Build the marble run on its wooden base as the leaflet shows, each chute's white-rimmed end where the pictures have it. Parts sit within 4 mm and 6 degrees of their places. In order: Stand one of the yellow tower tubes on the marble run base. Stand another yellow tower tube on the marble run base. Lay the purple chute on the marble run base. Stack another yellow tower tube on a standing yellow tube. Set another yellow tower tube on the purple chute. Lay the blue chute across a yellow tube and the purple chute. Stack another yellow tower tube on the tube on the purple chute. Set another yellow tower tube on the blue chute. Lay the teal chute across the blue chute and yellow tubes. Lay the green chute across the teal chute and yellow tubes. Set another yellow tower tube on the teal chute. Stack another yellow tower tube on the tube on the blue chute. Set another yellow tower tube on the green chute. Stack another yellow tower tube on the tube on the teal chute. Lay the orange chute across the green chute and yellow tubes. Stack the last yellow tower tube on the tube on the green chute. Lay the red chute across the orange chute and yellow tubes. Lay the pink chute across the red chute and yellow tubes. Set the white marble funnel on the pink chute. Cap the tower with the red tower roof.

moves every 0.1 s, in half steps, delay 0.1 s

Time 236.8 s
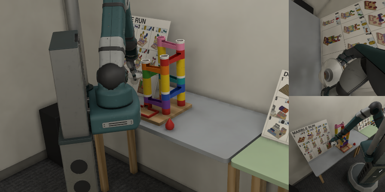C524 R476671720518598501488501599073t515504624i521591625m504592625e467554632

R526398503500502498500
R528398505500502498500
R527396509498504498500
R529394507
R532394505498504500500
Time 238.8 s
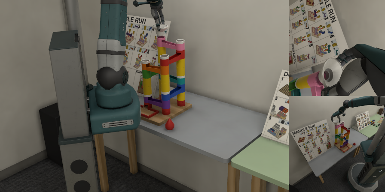C524 R511610717517598498514500599073t515504624i521591625m503592625e470543607

R501510494495484489500
R498510496497488492500
R498510498
R500512500
R500514500
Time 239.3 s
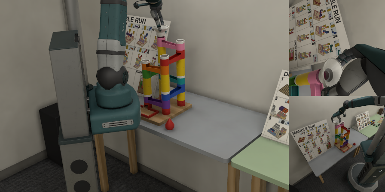C524 R511612716523597497507501600073t515504624i521591625m503592625e470543607

R500516500
R500516500t500509501i499495501m501496500
R500512500t500503500i500498500m500499500
R500508498t500499500i500501500m500501500
R500506498t500497500i500503500m500503500
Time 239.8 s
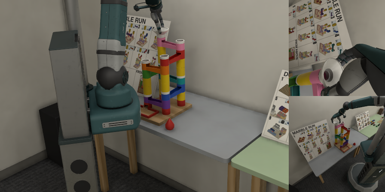C524 R511614716523597497507501600074t515503624i521592625m504592625e470543608

Rt500495500i500505500m500505500
Rt500489500i500510500m500511500
Rt500491500i500507500m500508500
Rt500495500m501504500
R500496498i500499500
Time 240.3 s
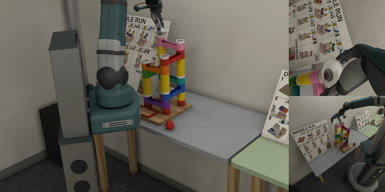C524 R511615716523597497507501600095t515492624i521602625m503602625e470543608

R503478492500506504500
R506464481499516512500m500499500
R512460467498528520500
R517466454497540526500
R518476444497552532500
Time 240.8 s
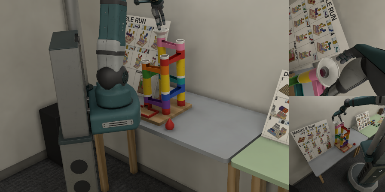C524 R512608712515599494518503598094t515492624i521601625m504602625e470542605

R519486436494558536500
R520498430494562536500
R520508428492564533500
R516518425490564533500
R514528425489564531500
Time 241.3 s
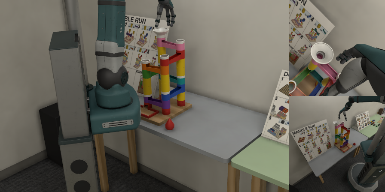C524 R515604695479598492563520576094t515492624i521601625m504601625e468541598

R512538427487564531500
R512544427485564529500
R510552427483564526500
R508556426483564524500t500510500i500489500m500489500
R505560430481564524500t500511500i500487500m500488500
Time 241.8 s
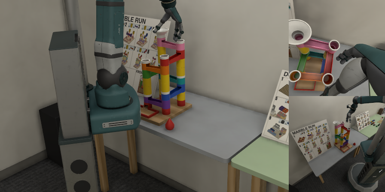C524 R517613677451587502585546526094t515492624i521601625m504601625e467540593

R503564436482566522500t500510500i500489500m500488500
R500570442480566520500t500509499i500491500m500490500
R496574443478566518500t500504500i500495500m500495500
R494576443478566516500t500504500i500496500m500495500
R493578449476566514500t500501500i500500499m500499500
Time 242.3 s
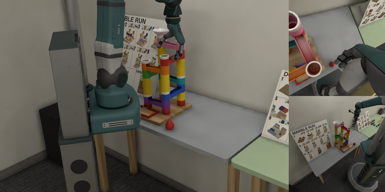C524 R517629660442579521571561466063t515507624i521585626m504585625e469540593

R493580457474566513500t500505500i500498500m500498500
R492582465471564511500t499500500i500499500
R493586473469564507500t500504500i500496500m500497500
R492592479467564505500t500501500i500498500m500499500
R492598483466562500500t500506500i500496500m500498500
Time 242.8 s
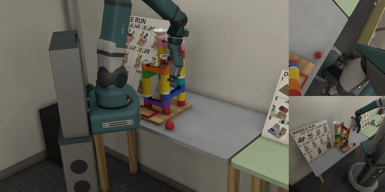C524 R516650649452580535529552420058t515509625i521582625m504583625e477542600

R493600487464562498500t500501500i500502500m500501500
R495598487462560496500t500499500
R497594488462556494500t500498500
R497588488463550492500
R497578490467544492500
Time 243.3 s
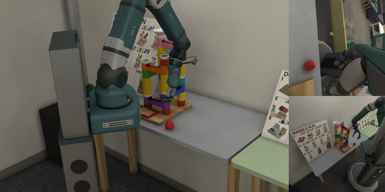C524 R516675644472592527479521405056t515511625i521582625m504582625e493552617

R499564492473536491500
R501550492479526494500
R501538494485518494500
R502526496490512497500
R500514500496506498500
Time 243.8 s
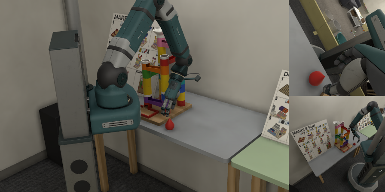C524 R516690641483598511453502412057t515511625i521583625m504583625e503564628

R500506500
R500502500500500500500
hold
R500504500
R500512500
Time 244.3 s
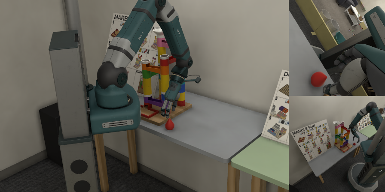C524 R516692641485598509450500414057t515511625i521583625m504583625e503565629

R500528500
R500544502
R500556502
R502558502
R500552502
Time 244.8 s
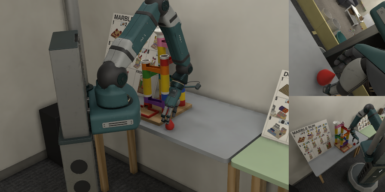C524 R516701642485598509450500414057t515511625i521583625m504583625e507570633

R500542500t500502500i500498500m500499500
R500528500t500506499i500496500m500498499
R498518498t500509500i500490500m500490500
R498510500t500502500i500499500m500499500
Rt500505500i500496500m500497500
